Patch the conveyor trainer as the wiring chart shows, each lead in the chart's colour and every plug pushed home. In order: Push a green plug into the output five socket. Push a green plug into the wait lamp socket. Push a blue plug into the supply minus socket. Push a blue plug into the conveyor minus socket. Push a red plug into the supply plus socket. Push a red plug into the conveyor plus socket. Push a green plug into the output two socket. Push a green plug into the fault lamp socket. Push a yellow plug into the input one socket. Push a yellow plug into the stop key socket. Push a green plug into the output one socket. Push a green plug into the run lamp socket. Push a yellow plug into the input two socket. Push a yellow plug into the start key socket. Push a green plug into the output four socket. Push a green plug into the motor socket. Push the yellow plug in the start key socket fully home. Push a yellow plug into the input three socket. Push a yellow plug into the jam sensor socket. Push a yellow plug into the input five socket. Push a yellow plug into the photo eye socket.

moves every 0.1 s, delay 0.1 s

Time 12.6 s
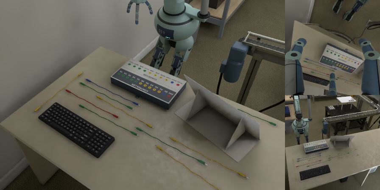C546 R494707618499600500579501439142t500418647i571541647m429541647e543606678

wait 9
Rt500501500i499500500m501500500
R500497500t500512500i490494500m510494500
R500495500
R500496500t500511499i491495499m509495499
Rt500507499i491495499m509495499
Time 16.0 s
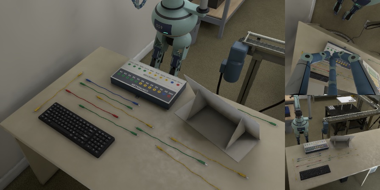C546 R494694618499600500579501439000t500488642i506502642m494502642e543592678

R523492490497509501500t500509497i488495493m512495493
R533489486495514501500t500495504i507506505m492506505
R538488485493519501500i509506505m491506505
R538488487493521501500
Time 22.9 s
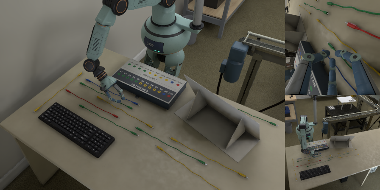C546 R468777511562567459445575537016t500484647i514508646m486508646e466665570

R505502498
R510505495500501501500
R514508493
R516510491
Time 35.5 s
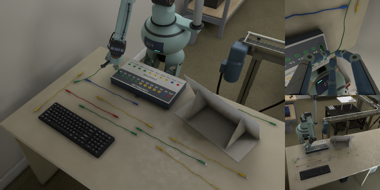C546 R455750557484586549481449584016t500484647i514508647m485508647e494628569

R466505506480519497500
R469507506480518498500
R470507506480518500500
R472508506480519501500
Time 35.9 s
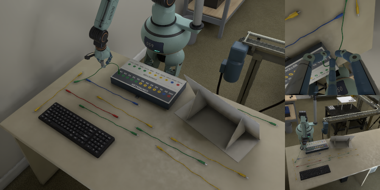C546 R440753559499598520508481598016t500484647i514508647m485508647e480625583

R472508506480519503500
R472508506480519504500
R475508506482517505500
R478508506484515506500
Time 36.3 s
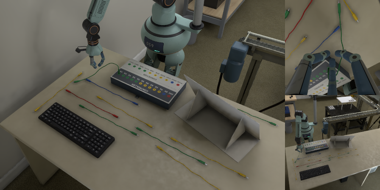C546 R429756560497600494533507594016t500484647i514508647m485508647e475624590

R482507505487513506500
R485506504490511505500
R488505502492508504500
R490504502494507504500
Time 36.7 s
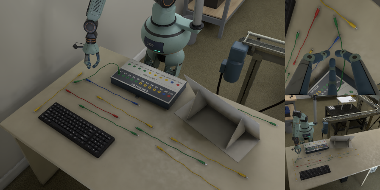C546 R421758562487597478547525584016t500484647i514508647m485508647e471625595

R491504502494506504500
R492504501495506503500
R492503501496505502500
R493503501496504503500
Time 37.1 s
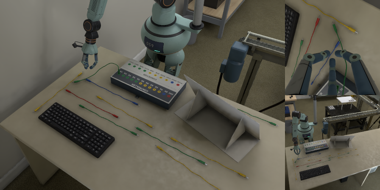C546 R417760562480594472553534577016t500484647i514508647m485508647e468626597

R493503501496504503500
R492503502496505503500
R492503501496505503500
R492504501496505503500
